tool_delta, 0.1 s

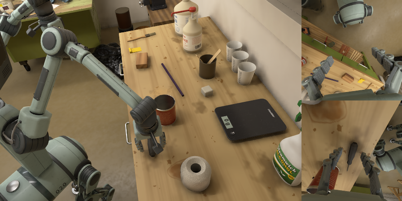R -81 695 485, -3 98 21, -99 0 -16, 62. L -429 509 840, 0 100 0, -81 0 59, 116. Camera 1591, -8 69 71, 99 12 0

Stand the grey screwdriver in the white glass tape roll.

R502500510500500500460
